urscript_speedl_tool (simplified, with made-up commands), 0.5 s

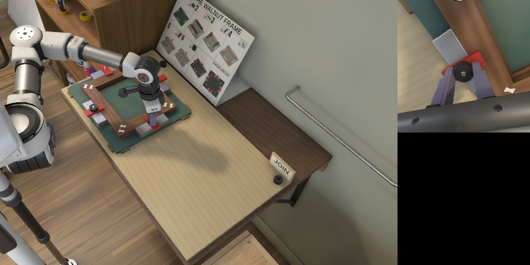R -120 954 815, 0 100 0, -33 0 95, 28. Base. Camera 1028, 4 78 62, 100 -5 0

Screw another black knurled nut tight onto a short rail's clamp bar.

speedl(in_tool([0.000, -0.001, 0.001, 0.00, 0.00, 2.06]), a=5)
rq_move(255)
set_base([0.000, 0.000, 0.000])
